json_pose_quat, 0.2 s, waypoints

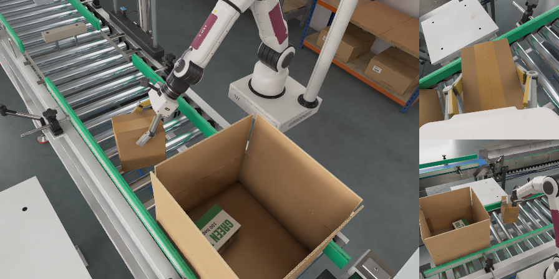R 654 -32 178, 62 -20 -76, -31 -95 0, 118. Camera 996 681 1001, -47 -48 -74, -78 62 9
{"arm": {"position": [0.654, -0.032, 0.178], "rotation": [0.055, 0.927, -0.148, 0.341], "gripper": 0.118}}

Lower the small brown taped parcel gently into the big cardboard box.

{"arm": {"position": [0.636, -0.025, 0.206], "rotation": [0.032, 0.930, -0.082, 0.357], "gripper": 0.112}}
